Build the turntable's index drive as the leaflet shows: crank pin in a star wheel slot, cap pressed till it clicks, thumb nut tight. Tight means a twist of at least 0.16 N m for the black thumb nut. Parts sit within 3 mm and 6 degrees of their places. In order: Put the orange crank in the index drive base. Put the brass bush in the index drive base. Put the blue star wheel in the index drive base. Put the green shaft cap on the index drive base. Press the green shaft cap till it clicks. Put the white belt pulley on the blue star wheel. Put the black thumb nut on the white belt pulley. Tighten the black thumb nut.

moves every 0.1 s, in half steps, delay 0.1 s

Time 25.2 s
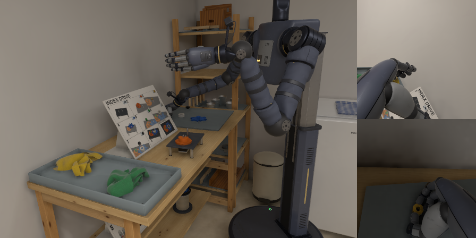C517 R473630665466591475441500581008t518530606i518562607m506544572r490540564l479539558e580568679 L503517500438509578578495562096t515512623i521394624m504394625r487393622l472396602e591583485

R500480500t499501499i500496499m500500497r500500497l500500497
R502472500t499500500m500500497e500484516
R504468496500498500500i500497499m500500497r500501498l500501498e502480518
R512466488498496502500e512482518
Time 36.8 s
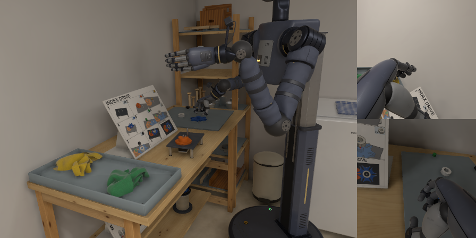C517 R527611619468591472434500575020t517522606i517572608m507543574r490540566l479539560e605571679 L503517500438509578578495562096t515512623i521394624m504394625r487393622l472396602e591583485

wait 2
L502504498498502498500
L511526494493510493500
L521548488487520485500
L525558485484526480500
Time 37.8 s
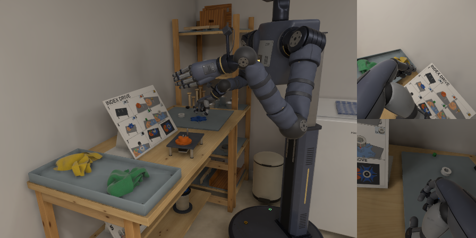C517 R527611619468591472434500575020t517522606i517572608m507543574r490540566l479539560e605571679 L512535496463532587590487542096t515512623i521394624m504394625r487393622l472396602e600581473

L525560489484526480500
L525560487484526480500
L525560487484526480500e511486476
L525560489482526480500e508486479
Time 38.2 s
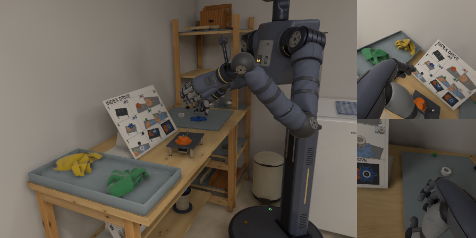C517 R527611619468591472434500575020t517522606i517572608m507543574r490540566l479539560e605571679 L518549493487547587594478526096t515512623i521394624m504394625r487393622l472396602e605578465

L524560491482524480500
L525560489484524480500
L525562489484526480500
L525562489484526480500
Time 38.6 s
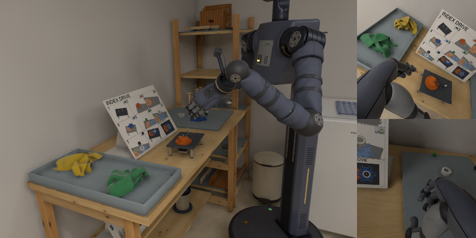C517 R527611619468591472434500575020t517522606i517572608m507543574r490540566l479539560e606571679 L525563491511558581593466511096t515512623i521394624m504394625r487393622l472396602e607575461

L524560491484526480500
L524560491484526480500e504476470
L524562491481524482500e504472468
L525562489481524482500e499474475
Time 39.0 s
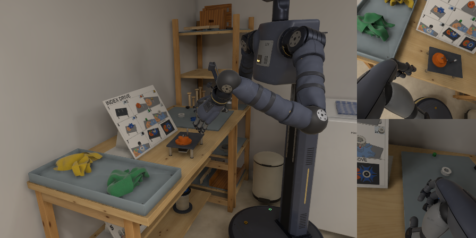C517 R527611619468591472434500575020t517522606i517572608m507543574r490540566l479539560e606571679 L531577488535564569588453498096t515512623i521394624m504394625r487393622l472396602e608570456

L524562491484526480500e495472475
L524562491484526480500e491478482
L522558492485522483500e490484488
L515534495490514490500e493488493
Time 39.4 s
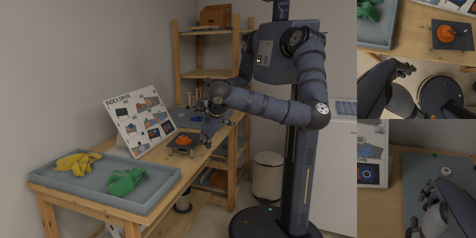C517 R527611619468591472434500575020t517522606i517572608m507543574r490540566l479539560e605571679 L537590485557564552579440489096t515512623i521394624m504394625r487393622l472396602e607565451

L507512497e499494496
L500500500
hold
hold
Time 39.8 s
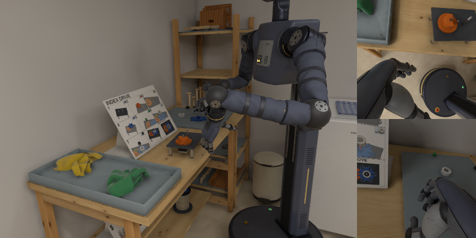C517 R527611619468591472434500575020t517522606i517572608m507543574r490540566l479539560e605571679 L539593485560564547577437487096t515512623i521394624m504394625r487393622l472396602e606563450

hold
L500500502
L500500502
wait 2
B496500497
B486500489
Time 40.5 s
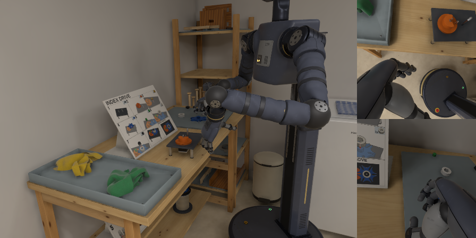C517 R527611619468591472434500575020t517522606i517572608m507543574r490540566l479539560e605571679 L539593485560564547577437487096t515512623i521394624m504394625r487393622l472396602e606564450

B471500481
B457500478
R512496504 L512494504 B448500474
R510496501 B445500469
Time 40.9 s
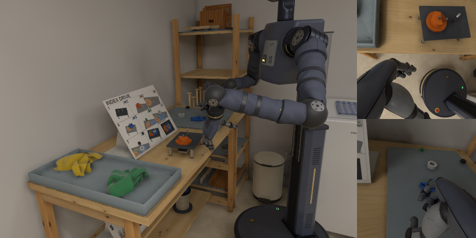C517 R542611628467591475440500580020t517522606i517572608m507543574r490540566l479539560e625571683 L543594494564564543575437482096t515512623i521394624m504394625r487393622l472396602e608564454

B447500468
L494502500 B453500470
B463499477
L496502500 B477499487
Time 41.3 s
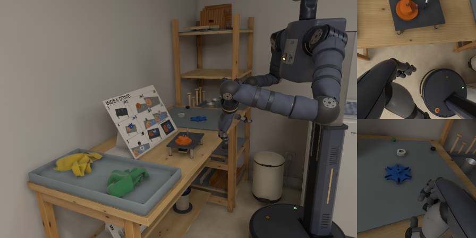C517 R573611640464591479449500586020t517522606i517572608m507543574r490540566l479539560e661571686 L559593507568564535573437474096t515512623i521394624m504394625r487393622l472396602e619564460

L498502496
hold
hold
hold
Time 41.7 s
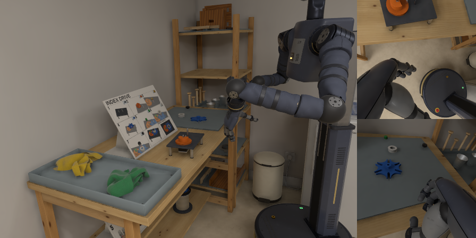C517 R580610642463591479451500587020t517522606i517572608m507543574r490540566l479539560e669571686 L564593508568564534573437472096t515512623i521394624m504394625r487393622l472396602e623563460

hold
R506498500
L500500500
hold
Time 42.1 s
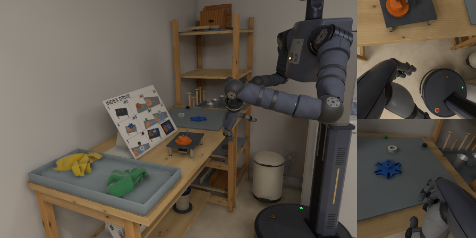C517 R580611642463591479451500587020t517522606i517572608m507543574r490540566l479539560e669571686 L564593509569564534573437472096t515512623i521394624m504394625r487393622l472396602e622563460

hold
hold
R508500472 B500500500
R515504442500498500500
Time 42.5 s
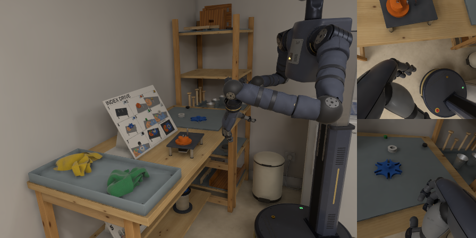C517 R580611642463591480451500587020t517522606i517572608m507543574r490540566l479539560e669571685 L563593509569564534573437472096t515512623i521394624m504394625r487393622l472396602e622564461

R521510422502494498500
R525518412504490498500e497540446
R533530410504486498500e502530452
R541542416504480496500e512522460
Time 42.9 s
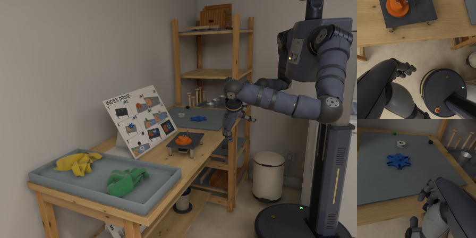C517 R584613626465591479448499585020t517522606i517572608m507543574r490540566l479539560e669580674 L563593509569564534573437472096t515512623i521394624m504394625r487393622l472396602e622564461

R547554428506478496500e518512472
R551564437506476494500e518504484
R556572449506472494500e518498498
R556578461506470494500e514494506
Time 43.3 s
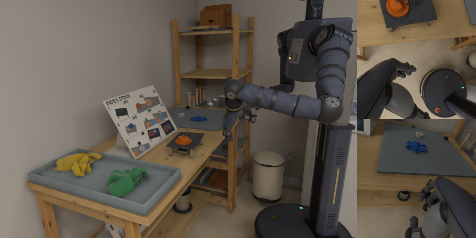C517 R595625610472593479434497575020t517522606i517572608m507543574r490540566l479539560e672583667 L563593509569564534573437472096t515512623i521394624m504394625r487393622l472396602e622563461

R556582471506470494500e510492510
R558584477506470494500e506492510
R558586483508472492500e504494508
R556588489508472494500e502496504
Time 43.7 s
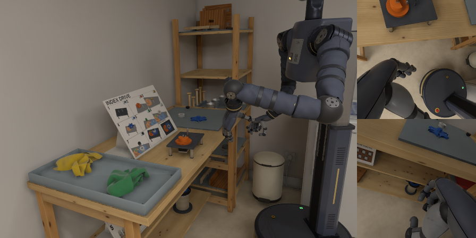C517 R607643603481596478419497558020t517522606i517572608m507543574r490540566l479539560e674582669 L563593509569564534573437472096t515512623i521394624m504394625r487393622l472396602e622564461

R556588493506472494500e500500502
R556588495506474494500e500502498
R556586497506478494500e500506490
R556586499506480496500e500508484
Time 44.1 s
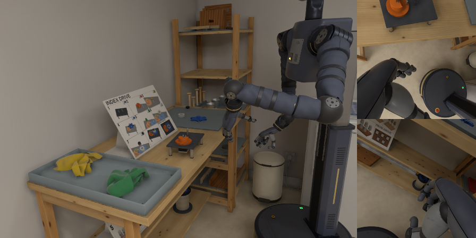C517 R620663601489598481409498540020t517522606i517572608m507543574r490540566l479539560e674582668 L563593509569564534573437472096t515512623i521394624m504394625r487393622l472396602e622564461

R554584501504484496500
R552582501502488496500
R546572502502492498500
R538556502
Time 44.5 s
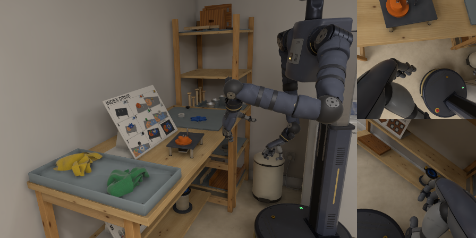C517 R632681601494598483404500529020t517522606i517572608m507543574r490540566l479539560e675584663 L563593509569564534573437472096t515512623i521394624m504394625r487393622l472396602e622563461

R522530502
hold
hold
hold
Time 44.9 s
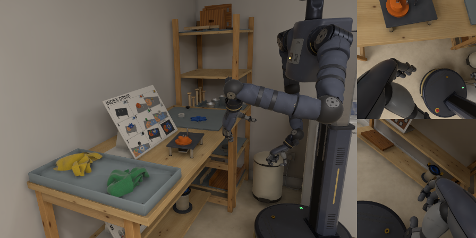C517 R638689601495598483404500527020t517522606i517572608m507543574r490540566l479539560e676586659 L563593509569564534573437472096t515512623i521394624m504394625r487393622l472396602e622563461

hold
R500504500 L500504500
R500512500e494512502 L500512500e500512500
R500520500e494522504 L500520500e500522500
R498526500e498528504 L500526500e500530500
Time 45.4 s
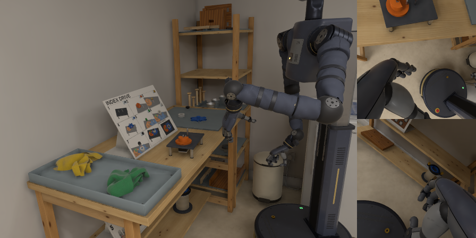C517 R638690601495598483404500527020t517522606i517572608m507543574r490540566l479539560e675587659 L563595509569564534573437472096t515512623i521394624m504394625r487393622l472396602e622564461

R498534500e500534502 L500532500e500534500
R500542500e500540500 L500540500e500540500
R500548500e500542496 L500548500e502542500
R500550500e498544494 L500550500e502542502
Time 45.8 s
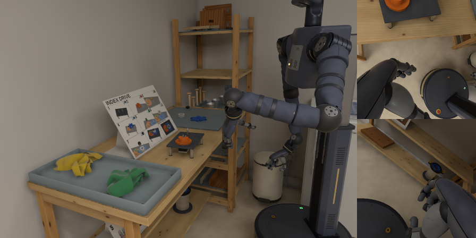C517 R637698601495598483404500527020t517522606i517572608m507543574r490540566l479539560e675595659 L563602509569564534573437472096t515512623i521394624m504394625r487393622l472396602e622572461

R500546500e498542496 L500548500e502542502
R500542500e500540500 L500542500e500540500
R500540500e502540502 L500540500e500540500
R500540500e502540502 L500540500e500542500
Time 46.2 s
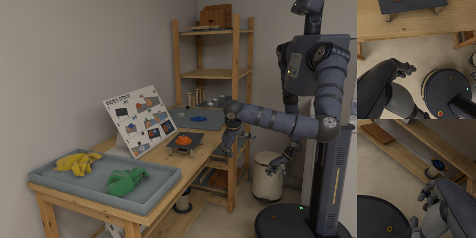C517 R637709601495598483404500527020t517522606i517572608m507543574r490540566l479539560e674604658 L563613509569564534573437472096t515512623i521394624m504394625r487393622l472396602e622581461

R500540500e500540502 L500540500e500542500
R500538500e500540502 L500538500e500540500
R500540500e500540500 L500540500e500540500
R502540500e500540500 L500540500e500540500
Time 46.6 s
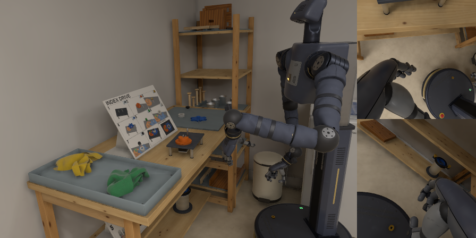C517 R637717601495598483404500527020t517522606i517572608m507543574r490540566l479539560e674613658 L563622509569564534573437472096t515512623i521394624m504394625r487393622l472396602e622591461

R500538500e500540502 L502538500e500540500
R500542500e500540500 L502540500e500540500
R500542500e500540500 L500542500e500540500
R500538500e500540502 L500540500e500540500
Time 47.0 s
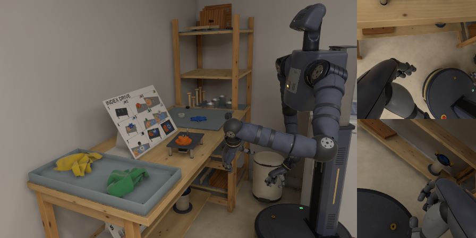C517 R638727601495598483404500527020t517522606i517572608m507543574r490540566l479539560e674622658 L563630509569564534573437472096t515512623i521394624m504394625r487393622l472396602e622599461

R500540500e500540502 L500540500e500540500
R500540500e500540500 L500540500e500540500
R500538500e500538502 L500538500e500540500
R500540500e500540500 L500540502e500540500
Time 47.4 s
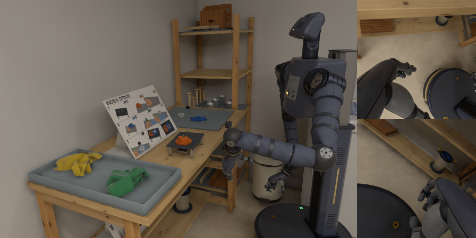C517 R637735601495598483404500527020t517522606i517572608m507543574r490540566l479539560e674631658 L563640509569564534573437472096t515512623i521394624m504394625r487393622l472396602e622608461

R500540500e502540502 L500538502e500540500
R500540500e502540502 L500538500e500540500
R500540500e500540502 L500540500e500540500
R500542500e500540500 L500542500e500542500
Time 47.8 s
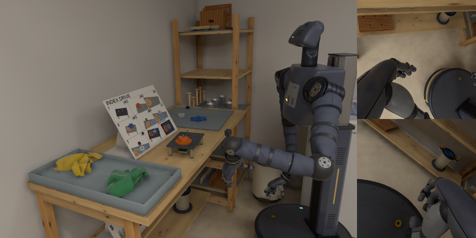C517 R637744601495598483404500527020t517522606i517572608m507543574r490540566l479539560e675640658 L563648509569564534573437472096t515512623i521394624m504394625r487393622l472396602e622617461

R500540500e500540502 L500540500e500542500
R500542500e500542500 L500542500e500542500
R500542500e500542502 L500542500e500542500
R500542500e500542502 L500542500e500542500
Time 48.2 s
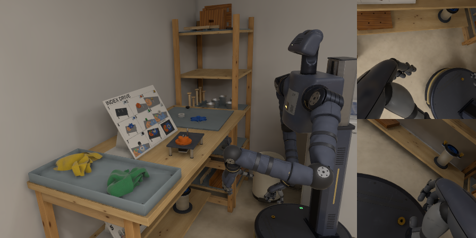C517 R637753601495598483404500527020t517522606i517572608m507543574r490540566l479539560e674649658 L563658509569564534573437472096t515512623i521394624m504394625r487393622l472396602e622627461

R500542500e500542500 L500542500e500542500
R500540500e500540502 L500540500e500540500
R500534500e502538506 L500534500e498540500
R500526500e504532510 L500524500e498534498
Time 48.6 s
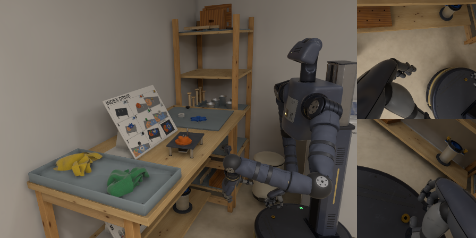C517 R637763601495598483404500527020t517522606i517572608m507543574r490540566l479539560e674659658 L563667509569564534573437472096t515512623i521394624m504394625r487393622l472396602e622636461

R500516500e502522506 L500516500e498522498
R500508500e500508502 L500508500e500510500
hold
hold
